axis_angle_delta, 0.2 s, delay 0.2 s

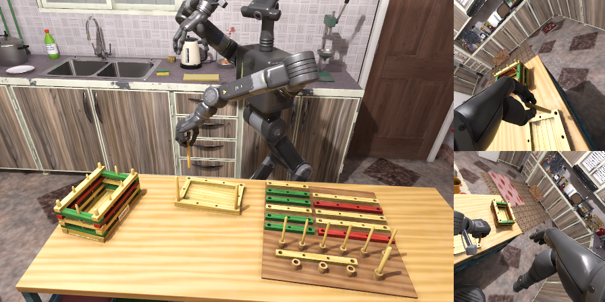R 367 49 503, 0 0 -100, 100 0 0, 96, tips 15 -12 123, 21 106 124, 4 106 125, -13 107 122, -28 104 102. L 468 214 197, 1 0 -100, -91 41 -1, 5, tips 15 -35 124, 24 -54 125, 6 -55 125, -10 -41 60, -21 -40 54. Base. Camera 804 1170 806, -39 -74 -54, -89 46 2

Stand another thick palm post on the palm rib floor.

right position: 0.0 0.1 0.0; rotation: -0.08 -0.98 0.16 0.1
left position: 0.2 -0.4 -4.8; rotation: -0.82 -0.57 0.05 0.8; gripper: 0.0; thumb: 0.0 -0.3 -0.1; index: 0.0 0.1 -0.1; middle: 0.0 0.2 -0.1; ring: 0.0 0.0 0.0; little: 0.0 0.0 0.1
